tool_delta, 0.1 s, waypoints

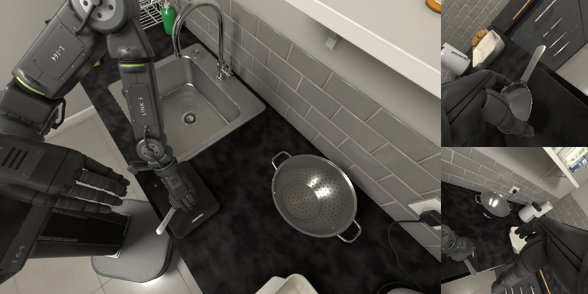R -191 285 90, 0 100 0, 99 0 -14, 81, tips 13 -10 103, 18 89 104, 3 89 105, -11 90 102, -24 88 86. L -128 630 152, 0 100 1, -56 0 83, 73, tips 12 -1 106, 18 -87 104, 4 -85 106, -11 -83 102, -23 -83 88. Camera 1609, 0 89 45, 100 1 0

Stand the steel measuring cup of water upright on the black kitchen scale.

R501500500500500500500 L500498508501500498486t499484501i499504501m501512500r500502500l500499500
